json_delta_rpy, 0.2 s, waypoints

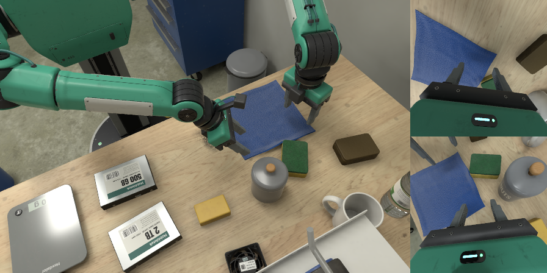R 671 256 974, 24 52 -82, 93 -37 4, 56. L 663 436 972, -1 0 -100, 97 23 -1, 68. Camera 1023 38 1614, -53 18 -83, 44 89 -9

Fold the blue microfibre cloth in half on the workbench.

{"right": {"position": {"x": 5.6, "y": 9.2, "z": -3.6}, "rotation": {"roll": 1.6, "pitch": 1.0, "yaw": -5.7}}, "left": {"position": {"x": 7.9, "y": 9.1, "z": -3.1}, "rotation": {"roll": 0.1, "pitch": -0.2, "yaw": -7.1}, "grip": 0.56}}
